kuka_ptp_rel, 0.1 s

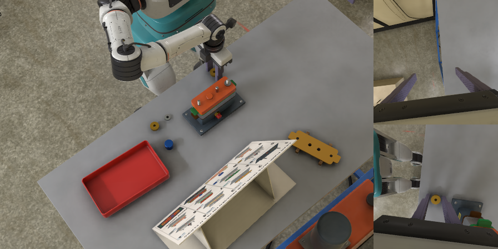R joints 115 29 -109 123 -74 73 0, 336 -85 930, 0 0 -100, 100 -4 0, 41. L joints -35 134 26 72 129 -86 4, 493 453 1059, 0 0 -100, 0 -100 0, 128. Torso joints 331. Base. Camera 1082 -727 2562, -36 24 -90, 65 76 -6

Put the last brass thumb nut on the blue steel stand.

R: PTP_REL {A1 0.43, A2 0.11, A3 0.48, A4 -0.01, A5 0.66, A6 0.46, A7 -0.11}
